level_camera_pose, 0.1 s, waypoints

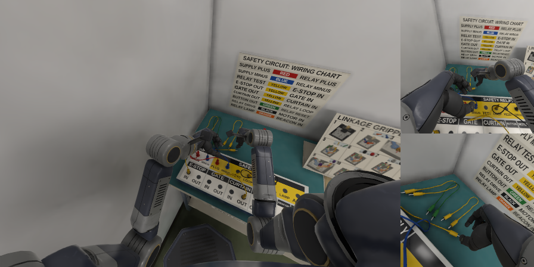R 195 625 430, -11 99 2, 15 0 99, 12, tips 16 28 125, 15 65 125, 7 44 74, -10 40 66, -21 39 59. L 65 456 290, 63 77 -6, -10 0 -99, 25, tips 15 -27 124, 24 -66 125, 6 -67 125, -10 -40 66, -22 -39 59. Base. Head -11 52. Camera 708, 0 78 62, 100 0 0
R549656357489599502515500599012t500500500i500500500m500500500r500500500l500500500 L516614322563577494490500401025t500500500i500500500m500500500r500500500l500500500 B500500500 E500500

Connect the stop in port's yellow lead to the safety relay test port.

R548661358485599503517499599012i500501501 L515614322564577494491500400025i500499500m500501500
